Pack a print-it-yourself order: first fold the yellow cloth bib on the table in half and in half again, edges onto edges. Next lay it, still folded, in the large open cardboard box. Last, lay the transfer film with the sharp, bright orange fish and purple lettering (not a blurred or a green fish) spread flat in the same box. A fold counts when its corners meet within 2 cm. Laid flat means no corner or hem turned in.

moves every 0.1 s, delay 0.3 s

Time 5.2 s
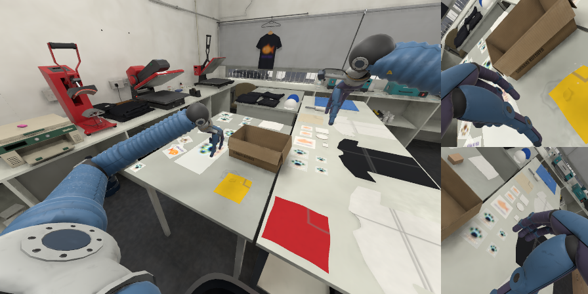C533 R610559390500600500548500587116t515473639i523611642m506611642r489612637e665535268 L497611400499600498450498414039t515498643i515423642m507465580r491469570e375606356

L529543492t499499500i499500500r500500501
L528544492500501501500i500497501r500500501
L524546493
L519545495e512522493
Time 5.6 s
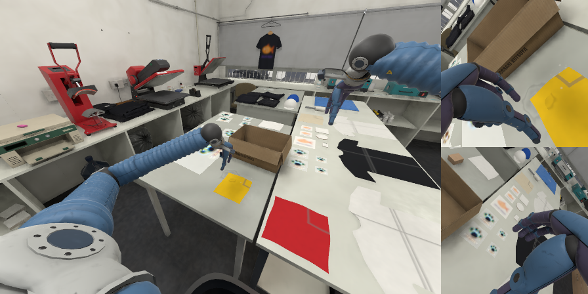C533 R610558390500600500548500587116t515473639i523611642m506611642r489612637e665535268 L509631397499600497449497414036t515496644i514425642m507465580r492469570e383618356

L510538497
L504526498
L501513498
hold
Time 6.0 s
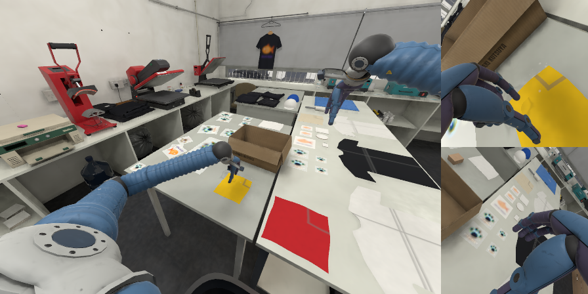C533 R609559390500600500548500587116t515473639i523611642m506611642r489612637e665535268 L517650396498600497448496414036t515495644i515424643m507465580r491469571e388627354

hold
hold
hold
hold
L500496498
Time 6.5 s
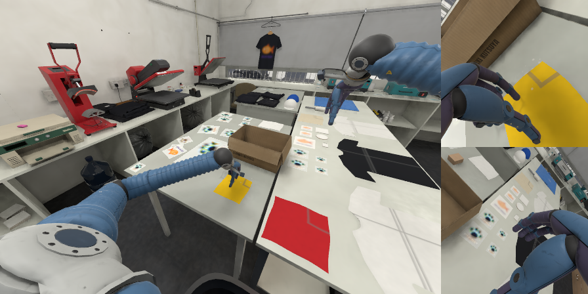C533 R610559390500600500548500587116t515473639i523611642m506611642r489612637e665535268 L517654395498600497448497414036t515495644i515424643m507465580r491469571e388629353

hold
hold
hold
L500505499
L501513499
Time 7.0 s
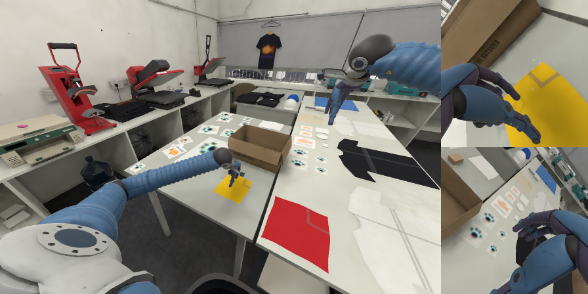C533 R609559390500600500548500588116t515473639i523611642m506611642r489612637e665535268 L517653395498600497448497414036t515495644i515424643m507465580r491469571e388629353

L501517498
L501516498500499500500
L500512499
L500507499
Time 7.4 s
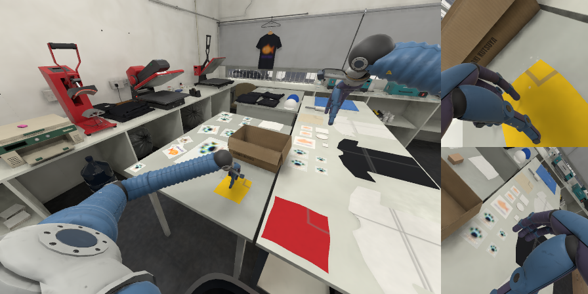C533 R610559390500600500548500587116t515473639i523611642m506611642r489612637e665535268 L518658395498600497448497414036t515495644i515424643m507465580r491469571e388630351

L500503499
L500502498i500499500
hold
hold
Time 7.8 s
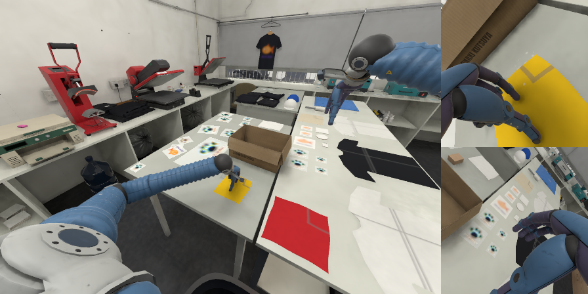C533 R610558390500600500548500587116t515473639i523611642m506611642r489612637e665535269 L518662396498600498449497414036t515495644i515425642m507465580r491469571e388632350

Li500500501
Lt500495501i500505500m500501499r500500498
Lt500489502i501510499m500501496r500500496
Lt500478502i501520495m500500496
Lt501466501i503527491m500500496r500500496
Lt501465500i502523492m500500496r500499496
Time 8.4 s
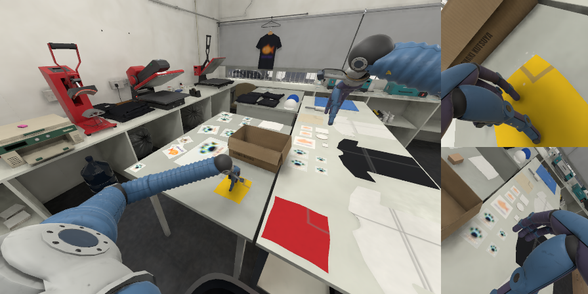C533 R609559390500600500548500587116t515473639i523611642m506611642r489612637e665535269 L518662396499600498449497414034t515494644i515426642m507465579r491469570e388632350

Lt501468498i501516495m500500496
Lt499512499i497484509m500503505r500500506
Li498487508r500501507
Li499493506
